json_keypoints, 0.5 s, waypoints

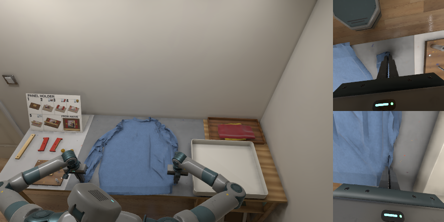R 526 -280 16, 0 4 -100, 1 -100 -4, 4. L 497 337 17, 0 -3 -100, 0 100 -3, 5. Base. Camera -168 -234 1349, 71 3 -70, 5 -100 2
{"right": {"points": [526.0, -284.4, 135.8, 525.5, -268.0, 16.3, 525.7, -291.6, 15.4]}, "left": {"points": [496.3, 340.2, 137.4, 496.9, 349.2, 17.1, 496.9, 324.5, 17.8]}, "base": [0.0, 0.0, 0.000]}

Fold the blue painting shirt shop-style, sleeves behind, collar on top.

{"right": {"points": [523.8, -304.8, 180.3, 523.4, -287.8, 60.9, 523.5, -311.3, 59.9]}, "left": {"points": [496.4, 331.8, 185.2, 496.5, 341.8, 65.1, 496.5, 319.2, 65.3]}, "base": [0.1, 0.0, 0.000]}
